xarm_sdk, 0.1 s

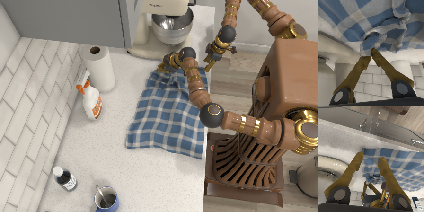R 376 -161 65, 25 0 -97, 0 100 0, 41. L 593 -127 40, 56 -23 -80, 12 97 -20, 1. Camera 487 723 1118, 7 -51 -86, -99 -14 0
right.set_servo_cartesian([376.3, -161.0, 64.9, 179.9, 14.3, -179.9])
right.set_gripper_position(345)
left.set_servo_cartesian([592.8, -127.1, 40.4, -165.6, 34.8, -178.6])
left.set_gripper_position(9)

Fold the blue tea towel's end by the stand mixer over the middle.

right.set_servo_cartesian([376.8, -161.2, 65.6, 179.9, 14.4, -179.9])
left.set_servo_cartesian([593.6, -126.4, 36.2, -153.4, 33.9, -172.0])
left.set_gripper_position(3)
